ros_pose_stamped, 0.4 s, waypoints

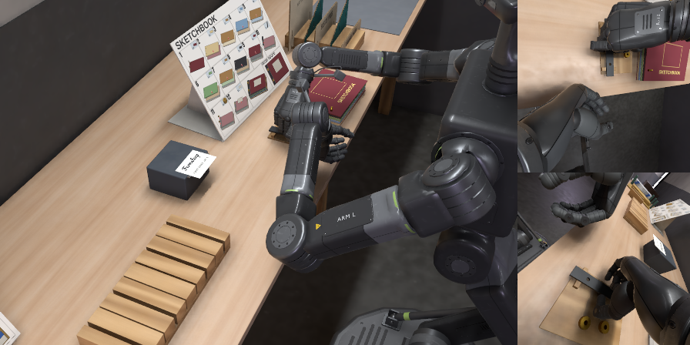R 473 -178 15, 0 0 -100, -2 100 0, 19, tips 17 24 107, 17 71 108, 6 44 74, -10 40 67, -21 39 60. L 322 -136 89, -57 -73 -38, -57 1 82, 18, tips 15 -30 125, 21 -64 126, 4 -63 126, -12 -64 122, -27 -66 109. Base. Camera 5 1027 1016, 33 -68 -66, -90 -43 0
right_pose: {position: {x: 0.4735, y: -0.1780, z: 0.0154}, orientation: {x: 0.011, y: -1.000, z: 0.000, w: 0.002}}
right_gripper: {position: 0.0186}
right_thumb: {thumb_x: 0.0168, thumb_y: 0.0236, thumb_z: 0.1066}
right_index: {index_x: 0.0167, index_y: 0.0708, index_z: 0.1081}
right_middle: {middle_x: 0.0059, middle_y: 0.0436, middle_z: 0.0741}
right_ring: {ring_x: -0.0095, ring_y: 0.0405, ring_z: 0.0666}
right_little: {little_x: -0.0211, little_y: 0.0393, little_z: 0.0596}
left_pose: {position: {x: 0.3215, y: -0.1356, z: 0.0886}, orientation: {x: 0.702, y: -0.446, z: -0.052, w: 0.553}}
left_gripper: {position: 0.0185}
left_thumb: {thumb_x: 0.0150, thumb_y: -0.0299, thumb_z: 0.1247}
left_index: {index_x: 0.0207, index_y: -0.0635, index_z: 0.1256}
left_middle: {middle_x: 0.0040, middle_y: -0.0632, middle_z: 0.1256}
left_ring: {ring_x: -0.0122, ring_y: -0.0637, ring_z: 0.1219}
left_little: {little_x: -0.0272, little_y: -0.0658, little_z: 0.1095}
base: {forward: 0.0000, left: 0.0000, turn_left: 0.000}

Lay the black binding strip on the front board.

right_pose: {position: {x: 0.4735, y: -0.1780, z: 0.0114}, orientation: {x: 0.011, y: -1.000, z: -0.002, w: -0.001}}
right_gripper: {position: 0.0171}
right_thumb: {thumb_x: 0.0167, thumb_y: 0.0232, thumb_z: 0.1062}
right_index: {index_x: 0.0168, index_y: 0.0684, index_z: 0.1079}
right_middle: {middle_x: 0.0059, middle_y: 0.0435, middle_z: 0.0745}
right_ring: {ring_x: -0.0095, ring_y: 0.0405, ring_z: 0.0657}
right_little: {little_x: -0.0208, little_y: 0.0393, little_z: 0.0595}
left_pose: {position: {x: 0.3217, y: -0.1348, z: 0.0888}, orientation: {x: 0.702, y: -0.446, z: -0.052, w: 0.553}}
left_gripper: {position: 0.0190}
left_thumb: {thumb_x: 0.0149, thumb_y: -0.0300, thumb_z: 0.1247}
left_middle: {middle_x: 0.0040, middle_y: -0.0639, middle_z: 0.1256}
left_ring: {ring_x: -0.0122, ring_y: -0.0644, ring_z: 0.1219}
left_little: {little_x: -0.0272, little_y: -0.0659, little_z: 0.1094}
base: {forward: 0.0003, left: 0.0006, turn_left: 0.001}
